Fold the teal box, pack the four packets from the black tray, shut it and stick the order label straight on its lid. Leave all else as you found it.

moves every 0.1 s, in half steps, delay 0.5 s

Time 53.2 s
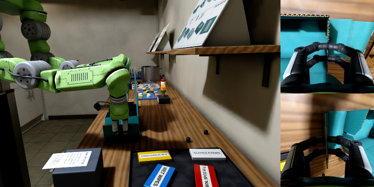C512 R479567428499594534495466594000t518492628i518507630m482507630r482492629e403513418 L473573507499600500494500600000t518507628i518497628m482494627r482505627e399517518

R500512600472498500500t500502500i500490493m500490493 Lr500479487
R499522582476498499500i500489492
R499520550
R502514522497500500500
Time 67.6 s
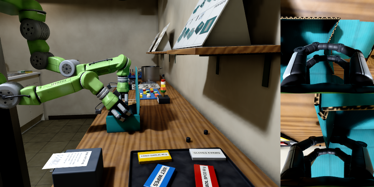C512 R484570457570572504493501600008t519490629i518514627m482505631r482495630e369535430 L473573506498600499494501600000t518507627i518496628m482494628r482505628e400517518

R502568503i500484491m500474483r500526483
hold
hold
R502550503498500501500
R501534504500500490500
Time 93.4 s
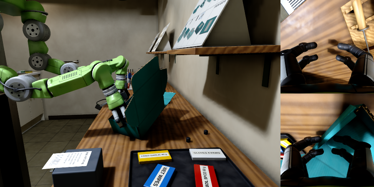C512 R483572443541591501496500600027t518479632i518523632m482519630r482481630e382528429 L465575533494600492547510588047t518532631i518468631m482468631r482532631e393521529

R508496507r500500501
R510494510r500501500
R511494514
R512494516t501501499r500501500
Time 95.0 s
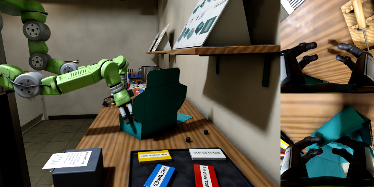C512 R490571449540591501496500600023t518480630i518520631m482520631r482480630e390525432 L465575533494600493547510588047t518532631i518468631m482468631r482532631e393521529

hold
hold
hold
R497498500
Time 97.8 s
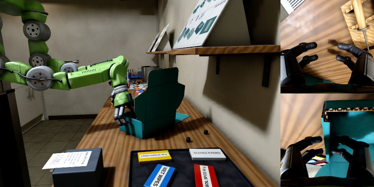C512 R488576446526592472571501570019t518482630i518517630m482517630r482482630e396520439 L465575533494600493547510588047t518532631i518468631m482468631r482532631e393521529

Rt500504500i500501500m500501500r500499500
Rt500500499i500498499m500498499r500503499
Rt500505496i500489493m500489493r500511493
Rt500510492i500480487m500481487r500519487
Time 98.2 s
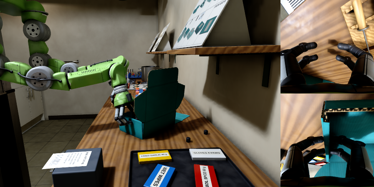C512 R488575447526592472571501570009t518486630i518512631m482511631r482488631e396520439 L465575533494600492547510588047t518532631i518468631m482468631r482532631e393521529

Rt500513491i500478484m500478484r500523484
Ri500479485m500479485
hold
hold
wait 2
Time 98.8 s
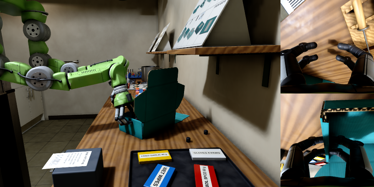C512 R488576446526592472571501570004t518489629i518509630m482509630r482489630e396520439 L465575533493600493547510588047t518532631i518468631m482468631r482532631e393521529

R492498496500486500500
R485496491500474500500
R482498487500468500500
R480500485500468500500
R482500487500468500500
R483500488500468500500
R484500490500466500500
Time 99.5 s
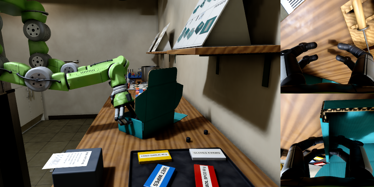C512 R488575446528592474567501575004t518489629i518509630m482510630r482489630e395521438 L465575533493599492547510588047t518532631i518468631m482468631r482532631e393521529

R484500490498468501500
R483498488500468500500
R483498488500468500500
R483498488500468500500
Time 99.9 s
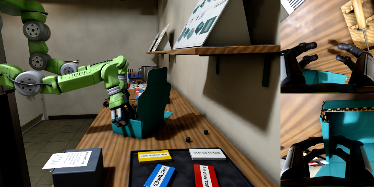C512 R484575444533592481548501588004t518489629i518509630m482510630r482489630e388524435 L465575533494600492547510588047t518532631i518468631m482468631r482532631e393521529

R484498490500468500500
R484500487500468500500
R487504487500470500500
R491508492500480500500
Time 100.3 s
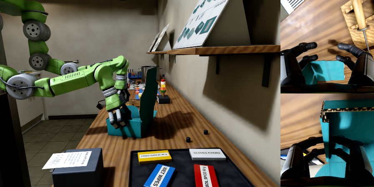C512 R480575442537592491523501597004t518489629i518509630m482510630r482489630e381527431 L465575533493600492547510588047t518532631i518468631m482468631r482532631e393521529

R495514497
hold
hold
hold
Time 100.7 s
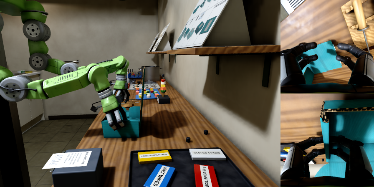C512 R477576441538592498503501600004t518489629i518509630m482510630r482489630e377528429 L465575533493600492547510588047t518532631i518468631m482468631r482532631e393521529

L500540503
L500576503502500499500
L499574498
L499542493
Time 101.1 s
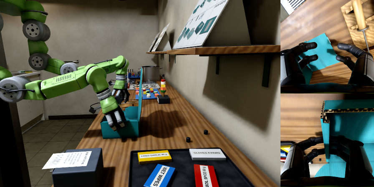C512 R477576440539592501497500600004t518489629i518510630m482510630r482489630e376529428 L465575533494600492547510588047t518532631i518468631m482468631r482532631e393521529

L499518483
L497506477
L498502481
hold
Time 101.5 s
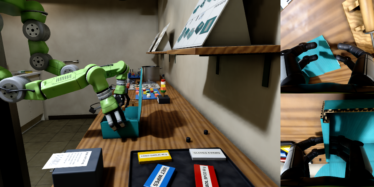C512 R477576440539592501497500600004t518489629i518510630m482510630r482489630e376529428 L465586533493600493547509588047t518532631i518468631m482468631r482532631e393525529

hold
hold
L501494494501502502500
L499484493504502502500r500497501
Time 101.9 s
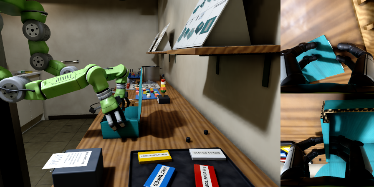C512 R477576440539592501497500600004t518489629i518510630m482510630r482489630e376529428 L465588531494600494546508588047t518532631i518468631m482468631r482533630e393526528

L501476492506500501500
L500470490508500501500r500495499
L499466486510502500500
L499466480511502501500r500494498
L500468474511502501500r500493498
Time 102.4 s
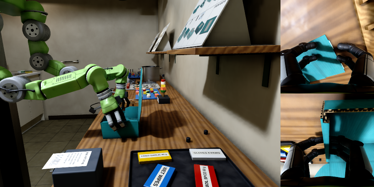C512 R477576440539592501497500600004t518489629i518510630m482510630r482489630e377529428 L465588530494600494546508588047t518532631i518468631m482468631r482534631e392526528

L503468469513502500500r500492498
L501472466513502500500r500490497
L500476464512502503500
L500478464512502503500r500489497
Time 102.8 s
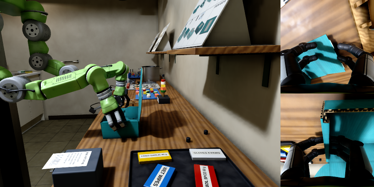C512 R477576440539592501497500600004t518489629i518510630m482510630r482489630e376529428 L465582529494600500546503589047t518532631i518468631m482468631r482535632e392524526

L500482462511502501500
L498488463511502501500r500490498
Rt501512493i500479486r500523483 L499490470506500501500r500491498
L501482504481490502500
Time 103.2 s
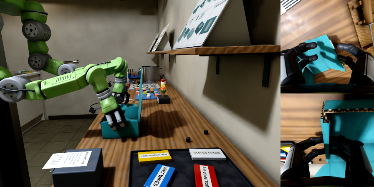C512 R477576440539592501497500600004t518489629i518510630m482509630r482489630e376529428 L465576525494599509546495589047t518532631i518468631m482468631r482536631e393522523

L508474542454478501500r500494499
L519482559440462499500r500497500
L528500554436448500500r500500501
L527530540437442501500r500504501
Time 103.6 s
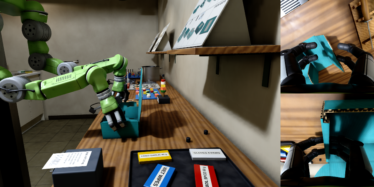C512 R477576440539592501497500600004t518489629i518510630m482510630r482489630e376529428 L466572518494598518546487588047t518532631i518468631m482468631r482532630e394519518

L522548524442442501500r500506501
L510538510464462500500r500506501
L504514502486484498500
hold
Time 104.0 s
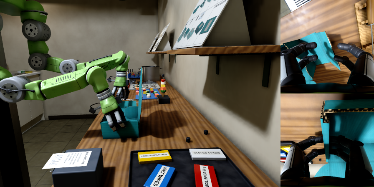C512 R477576440539592501497500600004t519489629i518510630m482509630r482489630e376529428 L468568523493599492532510594048t518532631i518468631m482468631r482525629e396515526

hold
hold
hold
L498500501
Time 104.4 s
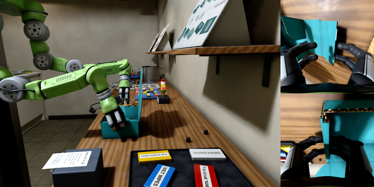C512 R477576440539592501497501600004t519489629i518509630m482509630r482489630e376529428 L473574528502589454498546589048t518532631i518468631m482468631r482530630e398517537

hold
L498500501
hold
hold
hold
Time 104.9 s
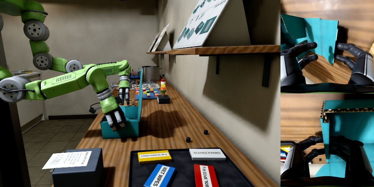C512 R477576440539592501497500600004t519489629i518510630m482509630r482489630e376529428 L473575528503588453497547588048t518532631i518468631m482468631r482532630e397517537

L498522494i500501500m500501500r500499500
L497544487498502501500t500498500i500504499m500504499r500496499
L498540488496502501500i500502500m500502500r500498500
L499522496493500501500t500493500i500507500m500507500r500493500
L498510501492498499500t500489500i500511501m500511501r500489501
L498506501492500499500t500488500i500512500m500512500r500488500
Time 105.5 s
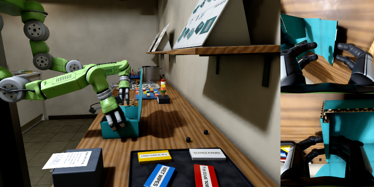C512 R477576440539592501497500600004t519489629i518510630m482509630r482489630e376529428 L473575528503588453497547588048t518532631i518468631m482468631r482532630e397517537

L498502501494500499500t500491500i500505500m500505500r500495500
Li500505500m500505500r500495500
Lt500505499i500504499m500504499r500497499
Lt500504500i500502500m500502500r500498500
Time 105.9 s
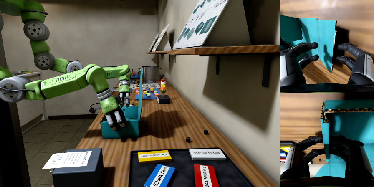C512 R477576440539592501497500600004t519489629i518510630m482509630r482489630e376529428 L472582527502586450497550586038t518527631i518473631m482473630r482527630e398520537

Lt500497500i500505500m500505500r500495500
Lt500495500i500505500
Lt500495500i500505500m500505500r500495500
Lt500496500i500505500m500505500r500495500
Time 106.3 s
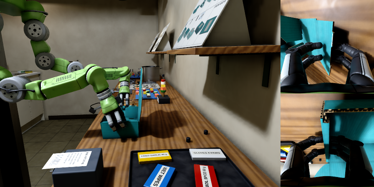C512 R477576440539592501497500600004t519489629i518510630m482509630r482489630e376529428 L472583527502585447497553585019t518516631i518481631m482481631r482518631e398520538

Lt500496500i500505500m500505500r500495500
Lt500496500i500501500m500505500r500498500
Lt500496500m500500499r500500499
Lt500499499i500504498m500503498r500496498
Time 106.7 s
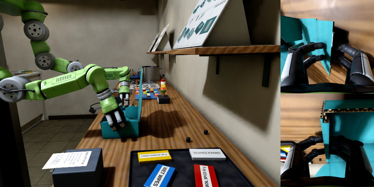C512 R477576440539592501497500600004t519489629i518510630m482509630r482489630e376529428 L472583527502585447497553585013t518516631i518487631m482486631r482513631e398520538

Lt500497497i500508496m500508495r500491495
Lt501495495i500512493m500511493r500488493
Lm500511494
L500500500
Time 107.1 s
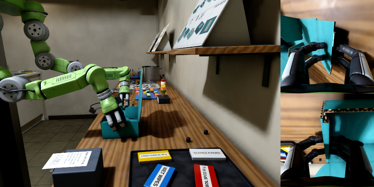C512 R477576440539592501497500600004t519489629i518510630m482509630r482489630e376529428 L472583527502585447497553585006t518512631i518490632m482490631r482511632e398520538

hold
hold
Lt499495497
Rt499512493i501479487m501479485r501523483
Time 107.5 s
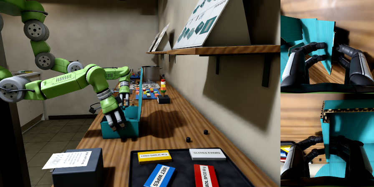C512 R477576440539592501497500600004t519489629i518510630m482509630r482489630e376529428 L472583527502585447497553584004t518511630i518490631m482491630r482510631e398520538

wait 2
L498480494507500499500
L498458484516500500500
L498436468524500501500
L499426454528500500500
L502424435531502501500r500491495e497480454
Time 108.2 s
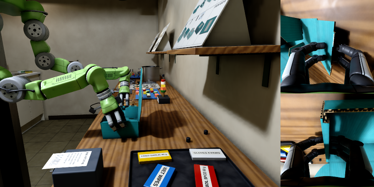C512 R477576440539592501497500600004t518489629i518510630m482509630r482489630e376529428 L472583527502584446497554584004t518510630i518491630m482491630r482510631e399520538

L503428421534502501500t500498499
L503440408535502503500i500508495r500491496
L504454399535500503500
L503474395534500501500
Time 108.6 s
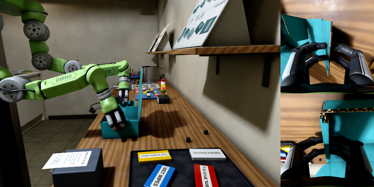C512 R477576440539592501497500600004t518489629i518509630m482509630r482489630e376529428 L472574522503590457497543590000t518509629i518493630m482493630r482508629e396518535

L503492395532502502500i500509494
L503506408528502503500i500510493m500510493
L504512425524502501500
L503512456
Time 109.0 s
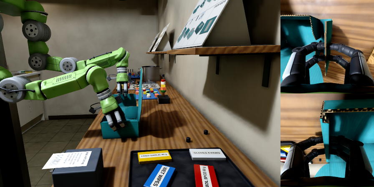C512 R477576440539592501497500600004t518489629i518509630m482509630r482489630e376529428 L473561507502598480496520598000t518509628i518493630m482493630r482509629e396513524

L501508482503500500500t500498501m500512492r500491498
Li500513491m500512491
hold
L498502494t500499501i500510493m500510493r500493499
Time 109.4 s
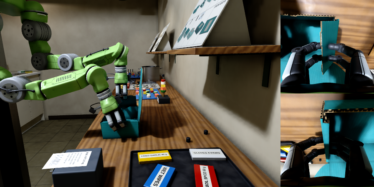C512 R477576440539592501497500600004t518489629i518510630m482509630r482489630e377529428 L474559487501600505496495600002t518509628i518491632m482490632r482509628e401507508

L500508487492502499500t500499500i500504498m500504498r500497500
L499512480484502500500t500501500i500499500m500499500r500500501
L498514476482500499500i500499499m500499499r500501500
L499514470479500499500i500501498m500501498r500499500
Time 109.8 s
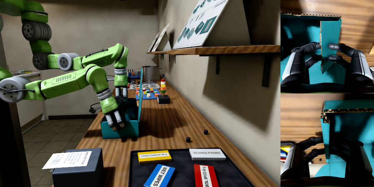C512 R477576440539592501497500600004t518489629i518510630m482509630r482489630e376529428 L474560485501600507496493600003t518509628i518490632m482490632r482509629e402507507

L500524462474500500500t500501501i500501498m500501498r500500501
L500526459466500499500t500504502i500500497m500500497r500503502
R495514507i501481487m501480486r501524482 L498490491456500499500t500511505i500491495m500492495r500510504
Rt500514491i500480485r500524484 L496448537449500497500t500508507i500495494m500496494r500507507
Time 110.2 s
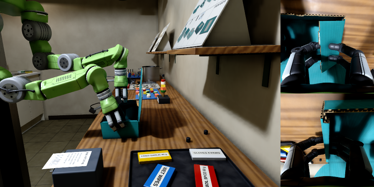C512 R477576440539592501497500600004t518489629i518510630m482509630r482489630e376529428 L474561483501600502497498600006t518510628i518488635m482488634r482510628e402508507

L494442579442500498500t500513507i500492493m500493493r500513507
L492460606439500500500t500516504i500491498m500490498r500513503
L493478623442500501500t500516502i500488501m500487501r500516502
L494490630449500500500t500499499i500500502m500499502r500504500
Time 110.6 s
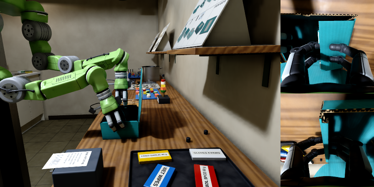C512 R477576439539592500497501600004t518488630i518508630m482508629r482488630e376529428 L474564478501598480497520598015t518514625i518483635m482483635r482514625e400511512

L496504633463500499500t500495498i500500501m500500501r500501499
Re500500500 L498516629476500499500t500498498i500502500r500499498e522500567
L501534620t500497499i500505500m500505500r500495499
L500552605500500500500t500494500r500491500
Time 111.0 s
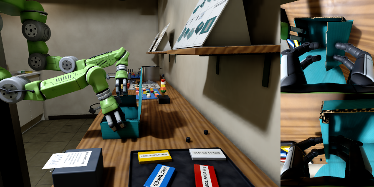C512 R477576439539592501497500600004t518488630i518508630m482509629r482488630e376529428 L473554493502585447497553585039t518530633i518475629m482475629r482527632e396512523

L501582568507500499500t500489500i500505500m500505500r500488500
L501600530511500501500t500497500i500505500m500505500r500495500
L501574504t500499500i500504500m500505500r500495500
L502528499507498499500t500499500i500503500
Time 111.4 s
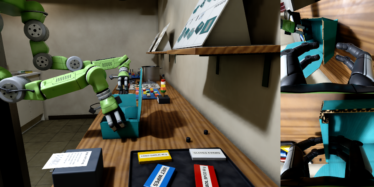C512 R477576440539592501497501600004t518488630i518508630m482509629r482488630e376529428 L473556520503569428498572569040t518529631i518473631m482473630r482530631e398511538

L499504498t500497500
Lt500500499i500502499m500502499r500498499
L498502491t500499500i500501500m500500501r500500499
L499516454503500500500t500498499i500503499m500503499r500497498
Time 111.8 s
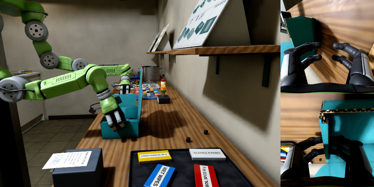C512 R477576440539592501497501600004t518488630i518508630m482509629r482488630e376528428 L473572532502571430497570571025t518521631i518480631m482480630r482520631e402515546

L495528414t500495498i500507497m500507497r500493497
L498526394502498499500t500499500i500499501m500499500r500501501
L500512395499498498500
L500492403494500499500i500496502
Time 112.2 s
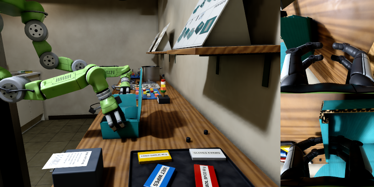C512 R477576440539592501497501600004t518488630i518508630m482509629r482488630e376528428 L473574532503573432497569573022t518520630i518482630m482483630r482518630e402517545

L495476414492500499500t500502501i500495501m500496501r500504501
L495468443t500506500i500491500m500492500r500507500
L498466466498498497500t500502500i500495500m500495501r500502500
L510468471504488486500t500506500i500491500m500493500r500506500
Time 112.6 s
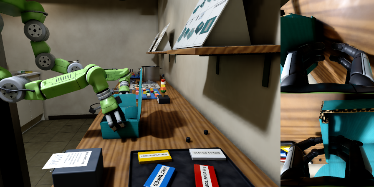C512 R477576440539592501497501600004t518488630i518508630m482509629r482488630e376528428 L473579515504574433497567574016t518517630i518485630m482485629r482515629e398521538

L519472467512474473500t500501500i500495500m500499500r500501500
L521482463516460456500t500506501i500489501m500495500r500506500
L519494467522452444500t500497500i500498503m500503500r500498500
L514504479537456440500t500495499i500501502m500503499r500496499
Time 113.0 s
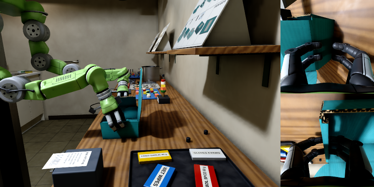C512 R477576440539592501497501600004t518488630i518508630m482509629r482488630e376528428 L472574500504571430497570571027t518521631i518479630m482479630r482521631e395522532

L510508490551462442500t500491497i500510499m500509497r500490496
L505508496560472444500t500495498i500507499m500505498r500494497
L499510498567480452500t500496499r500497499
L498508497563490467500r500500501
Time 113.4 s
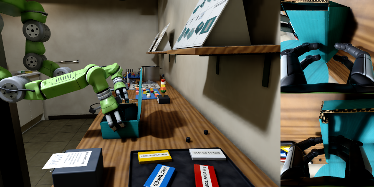C512 R477576440539592501497501600004t518488630i518508630m482509629r482488630e376528428 L478568494540572444497563578036t518525631i518473628m482475631r482525631e376530526

L499508498557496482500
L500508500539498494500t500498500i500504500m500502500r500498500
Lt500497500i500505500m500503500r500497499
Lt500496499i500506499m500504499r500496498
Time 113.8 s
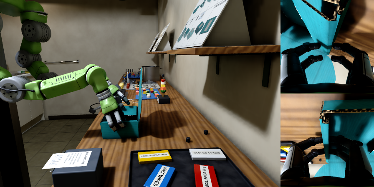C512 R477576440539592501497500600004t518488630i518509630m482509629r482488630e377528428 L479569493572566479497534594026t518520629i518477629m482482628r482517628e362534523

L501506504502500499500t500494499i500507499m500505499r500495499
Lt500494498i500508498m500505498r500495499
L500504503t500493498i500509497m500505498r500495499
Lt500493497i500511496m500504498r500495498
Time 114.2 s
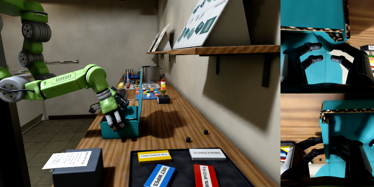C512 R477576440539592501497500600004t518488629i518509630m482509629r482488630e376528428 L479570493579561502497501600022t518518630i518480628m482483628r482516629e359536522

Lt500492497i500512495m500504498r500495498
Lt500491497i500512495m500504499r500496498
Lt500490497i500512495m500505499r500496499
Lt500490496i500513494m500505499r500496499
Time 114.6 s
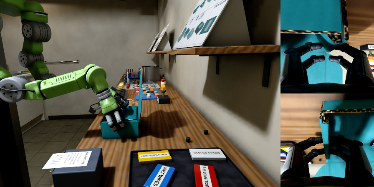C512 R477576440539592501497500600004t518488629i518509630m482509629r482488630e376528428 L479570493580560502497501600019t518517630i518481629m482488627r482511627e359536522

L501508502501500504500m500505498r500495498
L504518502502500512500t500490495i500513493m500505497
L503522500501500514500t500489495i500515492m500508496r500492496
Lt500488496m500509496r500491496
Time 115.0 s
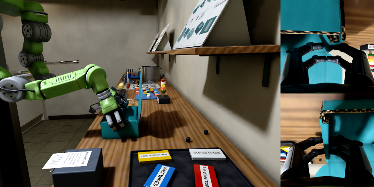C512 R477576440539592501497501600004t518488630i518509630m482509629r482488630e376528428 L479570493580560502497501600013t518514630i518485629m482493625r482506625e359536522

Lt500488495i500516492m500509495r500491495
Li500517491m500510494r500490494
hold
Lt501487494i500518490m500512493r500488493
